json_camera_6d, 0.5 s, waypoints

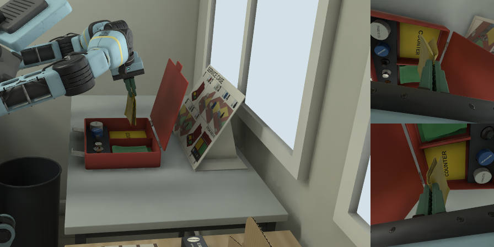R -190 -110 1641, 13 83 54, -96 24 -14, 3. L -211 -142 1717, 20 95 26, 96 -24 14, 3. Base. Camera 1533, 7 -93 -36
{"right": {"position": [-0.190, -0.110, 1.641], "rotation": [0.246, 0.496, -0.833, -0.960, 0.241, -0.140], "gripper": 0.003}, "left": {"position": [-0.211, -0.142, 1.717], "rotation": [-0.192, -0.221, 0.956, 0.961, -0.238, 0.138], "gripper": 0.003}, "base": [0.000, 0.000, 0.000]}

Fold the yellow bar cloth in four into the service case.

{"right": {"position": [-0.191, -0.110, 1.640], "rotation": [0.244, 0.496, -0.833, -0.961, 0.240, -0.138], "gripper": 0.002}, "left": {"position": [-0.211, -0.142, 1.717], "rotation": [-0.190, -0.222, 0.956, 0.962, -0.237, 0.136], "gripper": 0.001}, "base": [0.000, 0.000, 0.000]}
